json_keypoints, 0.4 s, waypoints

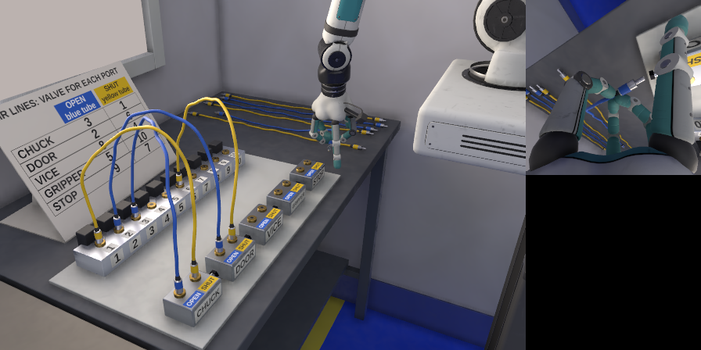R 433 -181 932, 3 -20 -98, 98 18 0, 3, tips 0 -9 133, 99 -32 141, 6 7 132, -6 8 133, -89 -29 145. Base. Camera 54 900 1442, 42 -77 -47, -88 -47 -1
{"arm": {"points": [428.9, -156.5, 1049.8, 421.6, -182.6, 932.3, 444.1, -178.5, 932.3], "thumb": [0.0, -8.7, 132.9], "index": [98.9, -32.3, 140.7], "middle": [5.6, 7.5, 132.4], "ring": [-5.8, 8.4, 133.2], "little": [-89.0, -29.1, 145.0]}, "base": [0.0, 0.0, 0.000]}

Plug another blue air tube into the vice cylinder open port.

{"arm": {"points": [431.3, -129.2, 1048.2, 421.2, -156.7, 931.5, 441.2, -156.5, 931.4], "thumb": [0.0, 1.3, 124.9], "index": [99.9, -32.7, 140.2], "middle": [0.6, 0.9, 126.5], "ring": [0.1, -0.6, 125.2], "little": [-88.7, -28.7, 145.1]}, "base": [0.0, 0.1, 0.000]}
